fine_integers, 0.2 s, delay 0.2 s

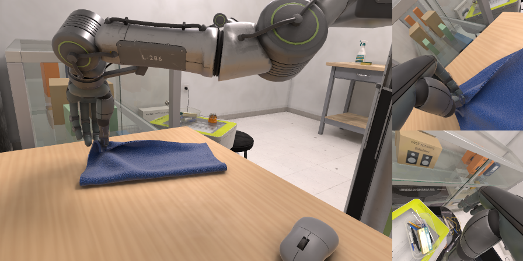R 687 -495 478, 0 0 -100, 100 0 0, 114, tips 18 -13 147, 25 124 148, 5 125 149, -15 125 145, -33 123 122. L 691 453 354, -1 0 -100, -52 85 1, 0, tips 20 -53 146, 19 -70 150, 5 -62 147, -15 -59 145, -33 -61 130. Camera 371 958 577, 19 -93 -32, -98 -22 5
68703,-49485,47778,-22217,-22211,46,11420,1775,-1264,14699,2509,12407,14843,470,12464,14914,-1493,12507,14473,-3343,12295,12239,69135,45308,35359,8489,-30195,-76,0,2032,-5286,14590,1935,-7034,15043,456,-6168,14739,-1497,-5872,14501,-3257,-6133,13016

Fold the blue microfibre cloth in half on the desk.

68755,-49443,47770,-22213,-22214,23,11420,1774,-1263,14699,2510,12406,14843,469,12463,14914,-1494,12507,14473,-3343,12294,12240,70630,44770,34040,8510,-30201,-50,0,2245,-8133,13074,2369,-4528,14110,582,-5523,14375,-1497,-5864,14502,-3237,-6198,13014
